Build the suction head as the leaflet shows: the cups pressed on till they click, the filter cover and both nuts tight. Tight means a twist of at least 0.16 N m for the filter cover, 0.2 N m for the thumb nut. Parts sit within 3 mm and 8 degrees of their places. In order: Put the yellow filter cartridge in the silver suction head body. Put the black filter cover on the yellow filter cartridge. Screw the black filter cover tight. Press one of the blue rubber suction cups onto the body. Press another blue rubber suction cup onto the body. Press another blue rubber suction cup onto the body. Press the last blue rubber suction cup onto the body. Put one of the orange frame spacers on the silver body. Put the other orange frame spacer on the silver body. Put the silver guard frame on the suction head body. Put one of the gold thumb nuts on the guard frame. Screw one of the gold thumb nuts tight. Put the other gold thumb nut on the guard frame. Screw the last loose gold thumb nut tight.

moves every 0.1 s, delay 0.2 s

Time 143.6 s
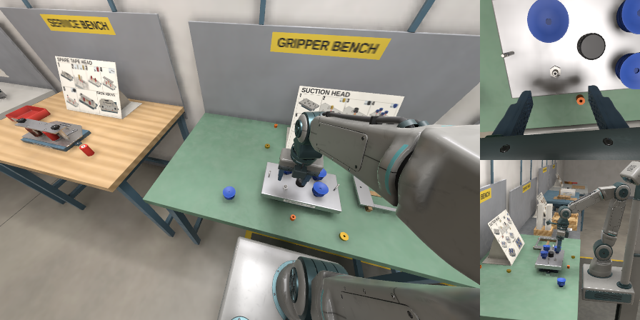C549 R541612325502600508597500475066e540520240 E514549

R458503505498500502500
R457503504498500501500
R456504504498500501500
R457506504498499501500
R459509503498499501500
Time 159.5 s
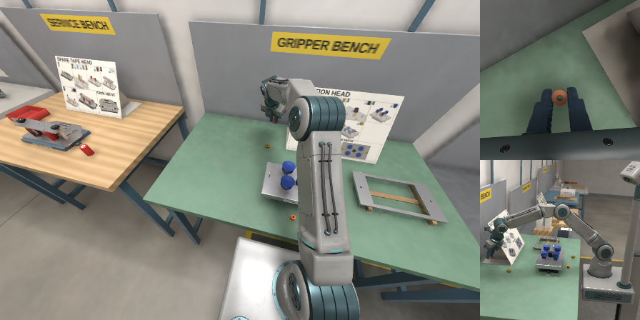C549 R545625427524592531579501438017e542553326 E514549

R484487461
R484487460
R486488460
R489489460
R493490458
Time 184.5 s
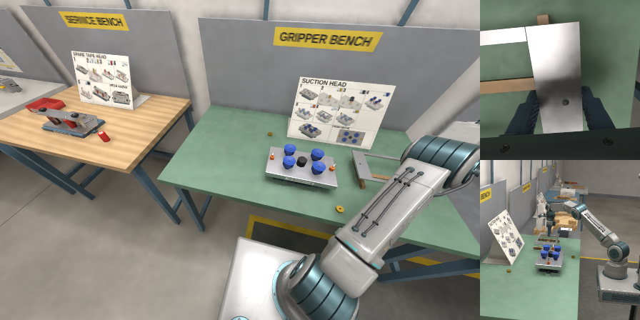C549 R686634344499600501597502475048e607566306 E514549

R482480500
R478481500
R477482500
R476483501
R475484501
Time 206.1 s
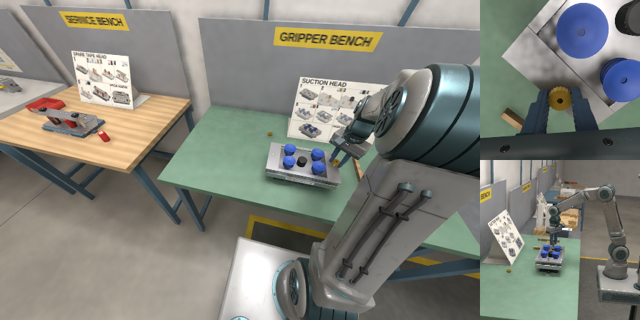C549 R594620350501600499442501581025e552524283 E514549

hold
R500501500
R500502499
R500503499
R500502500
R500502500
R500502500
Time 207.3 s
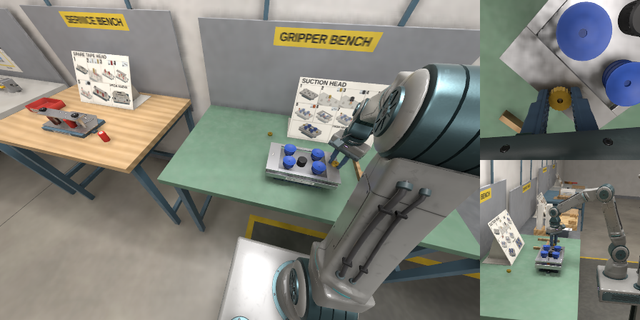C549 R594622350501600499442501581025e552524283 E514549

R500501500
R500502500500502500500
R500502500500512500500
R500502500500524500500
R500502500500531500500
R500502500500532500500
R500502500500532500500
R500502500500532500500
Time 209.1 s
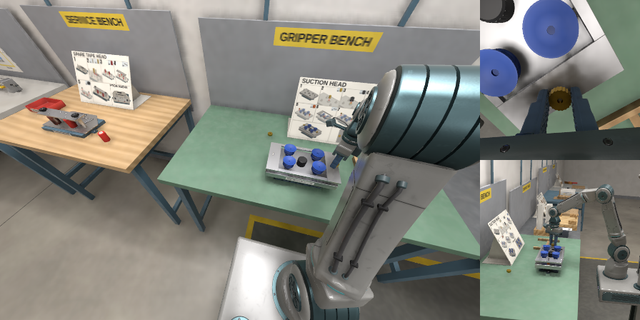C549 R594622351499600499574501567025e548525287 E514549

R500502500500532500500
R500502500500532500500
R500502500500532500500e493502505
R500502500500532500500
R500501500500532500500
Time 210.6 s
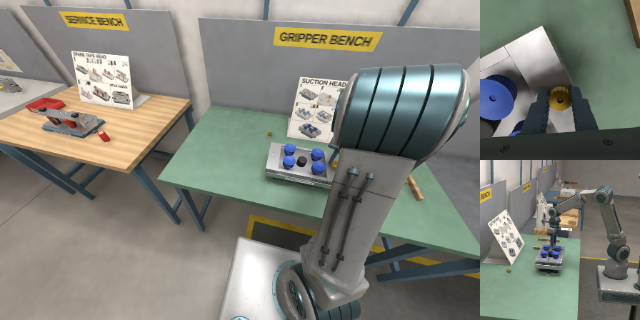C549 R594622351500600501578501437025e542527291 E514549

R500501500500534500500
R500501500500534500500
R500501500500534500500e489504508
R500501500501534500500
R500501500500534500500
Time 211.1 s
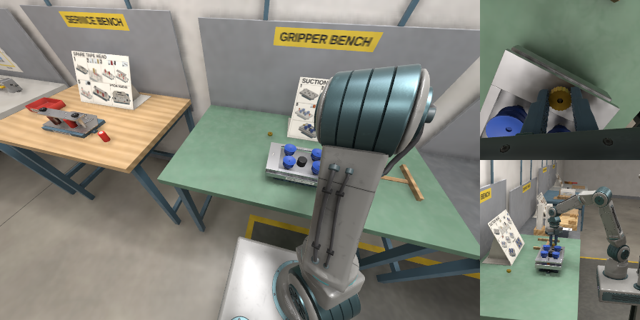C549 R595622350500600501527501404025e538528294 E514549

R499501500500534500500
R499501500500534500500e487507510
R500501500500534500500
R500501500500534500500
R500501500500534500500
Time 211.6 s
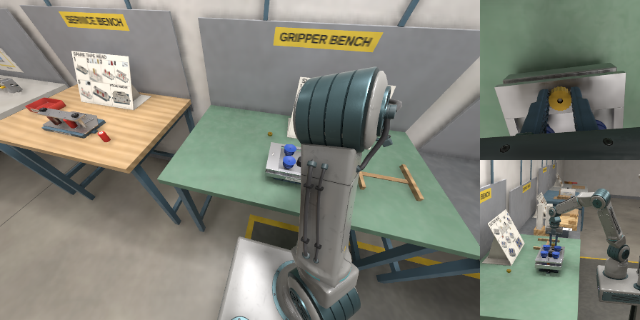C549 R594622350501600501466501406025e532531298 E514549

R500502500500534500500
R500502500500534500500
R500502500500534500500e485512513
R499502500500534500500
R499502500500534500500
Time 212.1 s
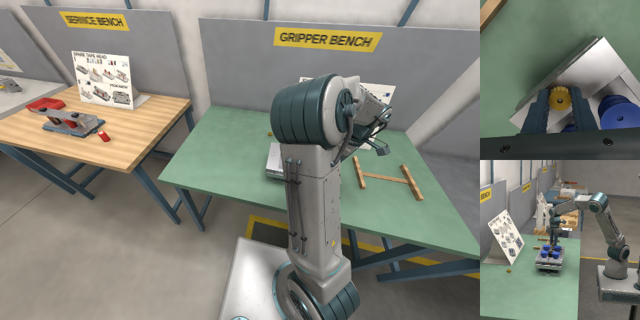C549 R594622350501600500417501444025e526535304 E514549

R499502500500534500500
R499502500500534500500
R499501500500534500500
R499501500500534500500
R499501500500531500500e489517514
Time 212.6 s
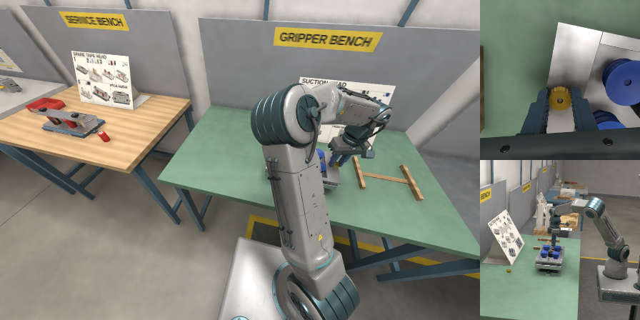C549 R594622350501600500400501503025e519542310 E514549

R499501500500520500500
hold
hold
hold
R500501500
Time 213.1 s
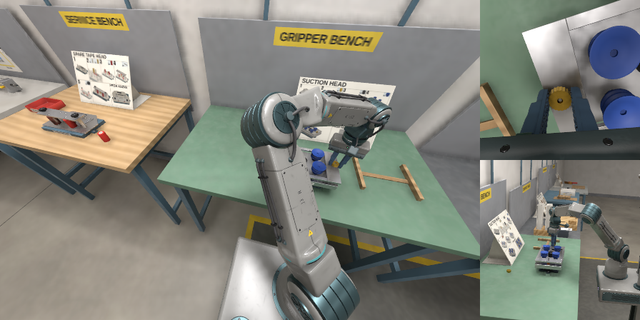C549 R594622350501600500410501545025e515548315 E514549

R500500500500500500515
R500500500500500500511
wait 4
R500500500500499500500
R500500500500494500500
R501500501500487500500
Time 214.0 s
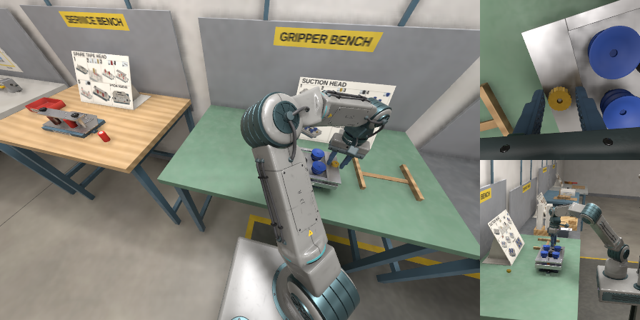C549 R594622350501600500410501545036e515548315 E514549

R501500500500471500500
R500500500500456500500
R500500500500449500500
R500499500500448500500
R500499500500448500500
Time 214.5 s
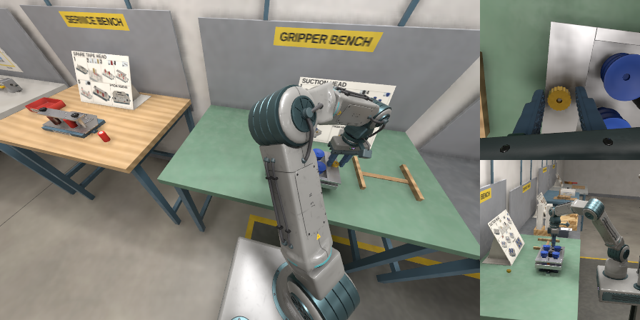C549 R594622350501600500400501495036e518542310 E514549

R500499500500448500500e518484483
R500500500500448500500
R500501500500448500500
R501500499500448500500
R500499500500447500500
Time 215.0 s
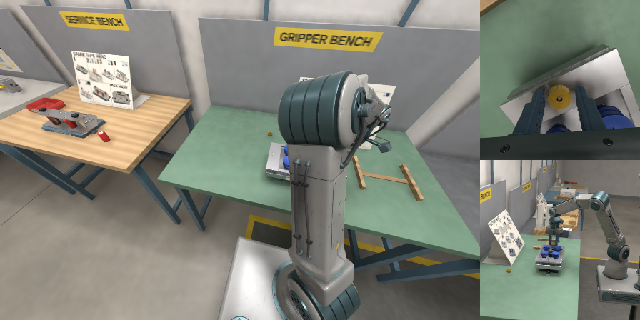C549 R594622350501600501447501415036e529533300 E514549

R500499501500447500500e514493489
R500500500500448500500
R500501500500448500500
R500500500500448500500
R500500500500448500500
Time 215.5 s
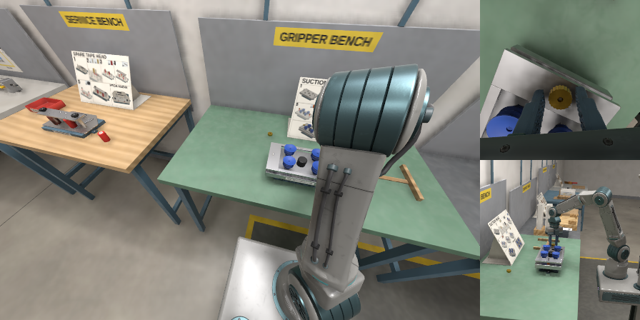C549 R594622350500600501541501409036e538528293 E514549

R500500500500448500500
R500500499500448500500
R500500500500448500500e506498495
R500500500500448500500
R500500501500448500500
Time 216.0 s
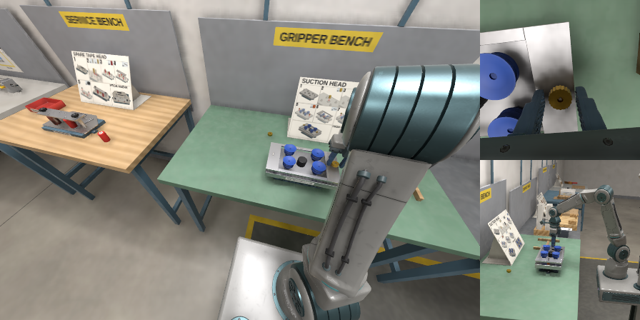C549 R594622350499600501598501482036e544526289 E514549

R501500500500447500500
R500500500500447500500
R500500500500448500500
R500500500500448500500
R500500499500448500500
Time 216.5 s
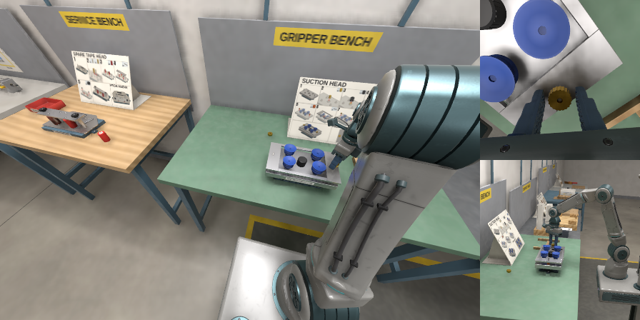C549 R594622351499600499577501564036e548525287 E514549

R500499500501451500500e502499497
R500499500501469500500
hold
R500500500500498500500
hold
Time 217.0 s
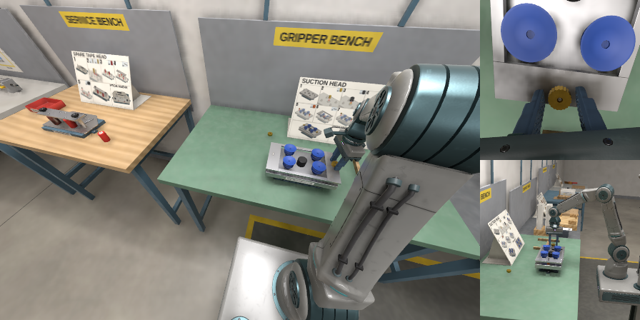C549 R594622351499600499502501600036e550525285 E514549

R500500500500500500464
hold
hold
hold
hold
hold
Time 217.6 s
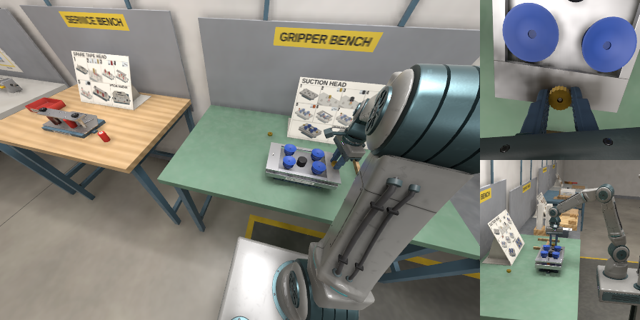C549 R594622351499600499502501600025e550525285 E514549

R500501500
R500501500500503500500
R500501500500517500500
R500501500500532500500
R500501500500539500500
R500501500500540500500
R500501500500540500500
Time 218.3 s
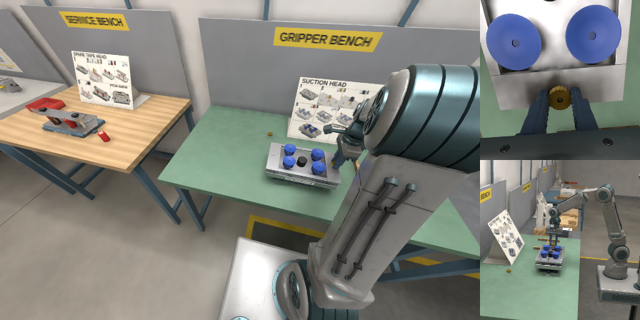C549 R594622351499600500525501597025e550525285 E514549

R500501500500540500500
R500501500500540500500
R500501500500540500500
R500501499500540500500e492502506
R500501499500541500500
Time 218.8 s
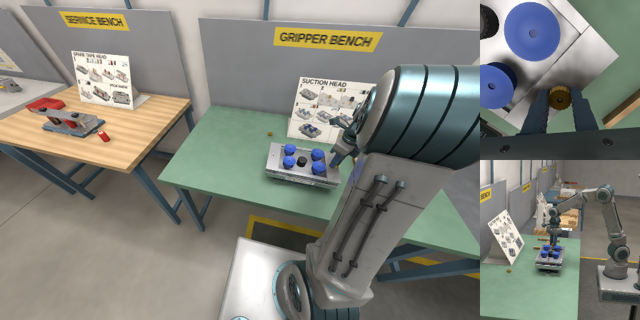C549 R594622351499600500584501554025e548525286 E514549

R500501499500541500500
R500501499500540501500
R500501499500540501500
R500501499500540500500
R500501499500540500500
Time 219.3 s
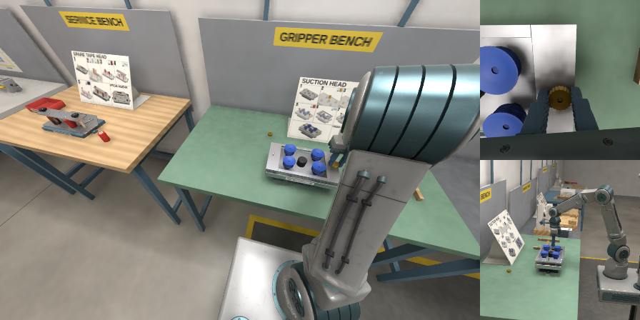C549 R594622350499600501597501475025e544526288 E514549

R500501499500540501500e490504508
R500501500500540501500
R500501500500540500500
R500501500500540500500
R499501500500540501500
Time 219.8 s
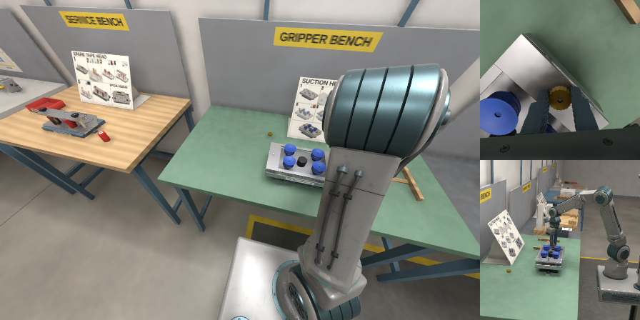C549 R594622350500600502555501416025e540527292 E514549

R499501500500540500500
R499500500500540500500
R500500500500540500500e486507512
R500500500500540501500
R500500500500540500500
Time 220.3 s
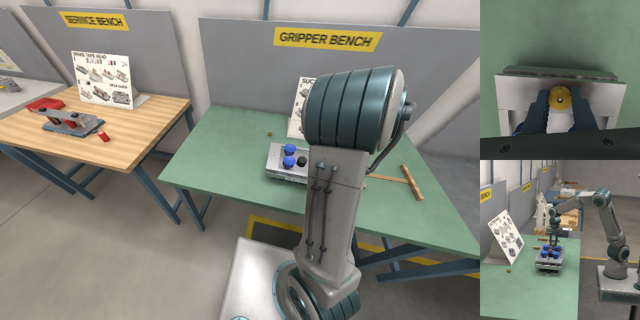C549 R594622350501600501484501401025e535529295 E514549

R500500500500540500500
R500500500500540500500e484512514
R499501500500540500500
R499500500500540500500
R499500500500540500500
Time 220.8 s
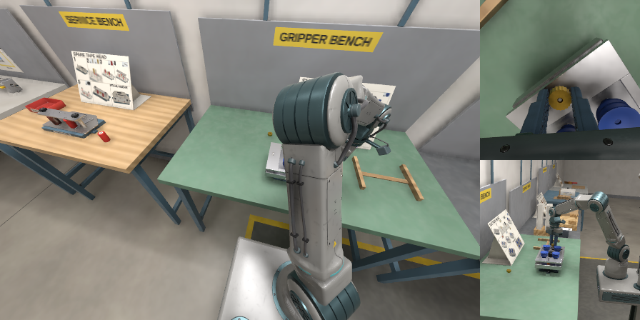C549 R594622350501600501421501439025e527534302 E514549

R499500500500540500500
R499500500500539500500
R500500500500539500500
R500500500500540500500e487520518
R500500500500540500500
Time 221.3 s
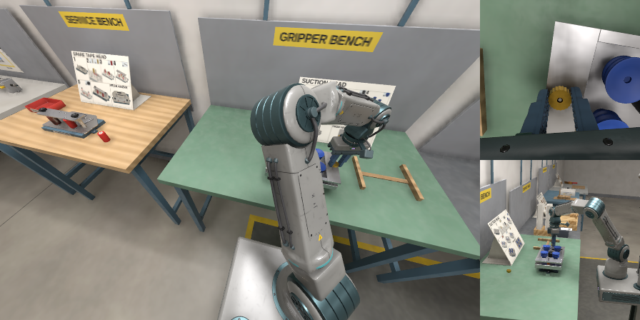C549 R594622350501600500400501501025e519541309 E514549

R500500500500540500500
R500500500500540500500
R500500500500537500500
R500500500500523500500
R500500500500509500500
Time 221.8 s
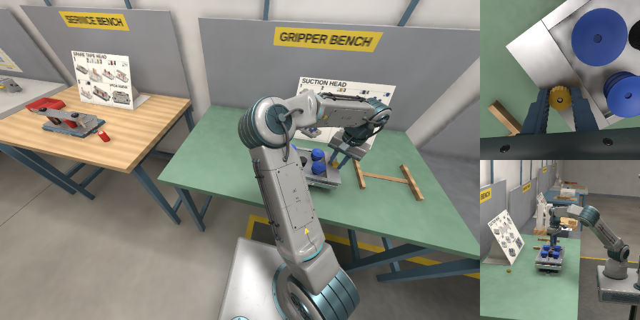C549 R594622350501600499432501573025e513551318 E514549

hold
hold
hold
R500500500500500500514
R500500500500500500511
R500500500500496500500
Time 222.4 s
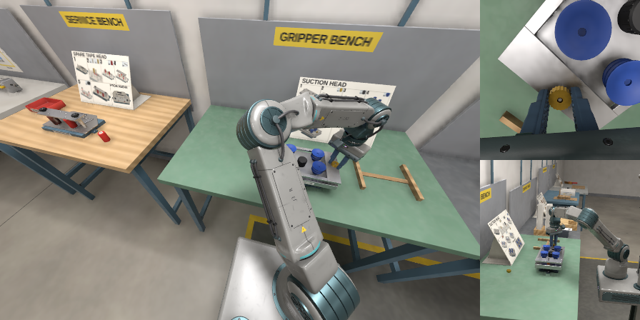C549 R594622350501600499443501582025e512554320 E514549

R500500500500478500500
R500500500500458500500
R500499499500449500500e512478483
R500499500500448500500
R500500500500448500500
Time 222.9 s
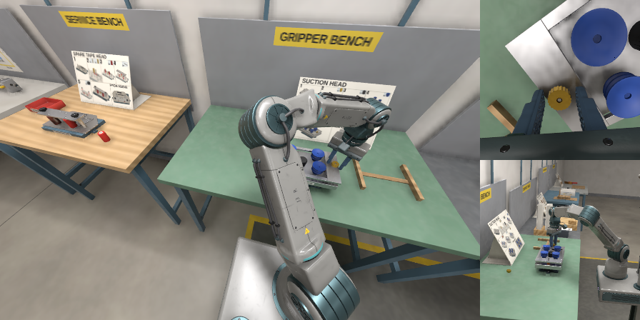C549 R594622350501600500420501560036e514549316 E514549

R501500500500447500500
R501500500500447500500
R500500500500447500500
R500500499500448500500
R500500499500448500500e517486483
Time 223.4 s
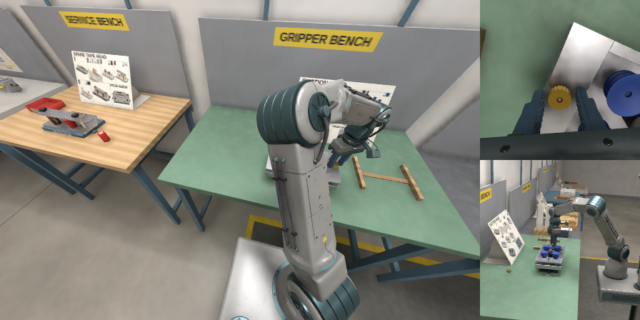C549 R594622350501600500405501468036e523538306 E514549

R500500500500448500500
R500500501500447500500
R500500500500447500500
R500500500500448500500e515492488
R500500500500448500500
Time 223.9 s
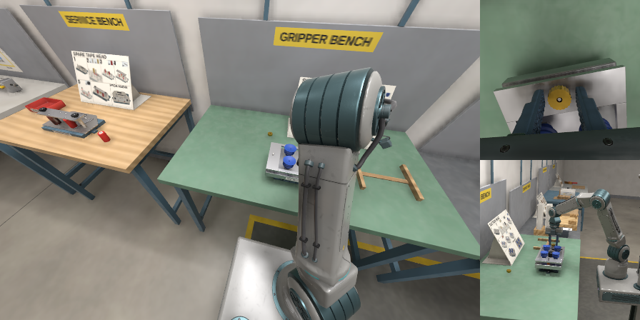C549 R594623350500600501474501404036e533530297 E514549

R500500501500447500500
R500499500500447500500
R500499499500448500500
R501499499500448500500e508497494
R501500500500448500500
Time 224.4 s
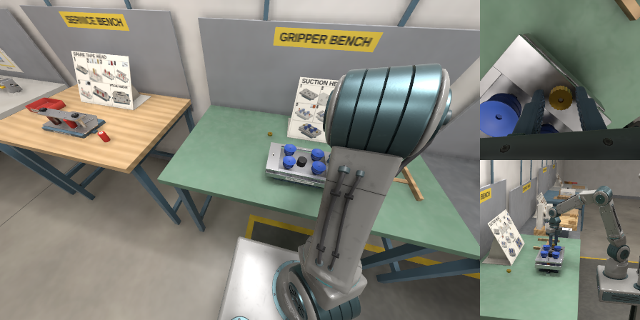C549 R594623350500600501565501424036e541527291 E514549

R500500501500447500500
R500500500500447500500
R499500500500448500500
R499500500500448500500
R500500500500447500500
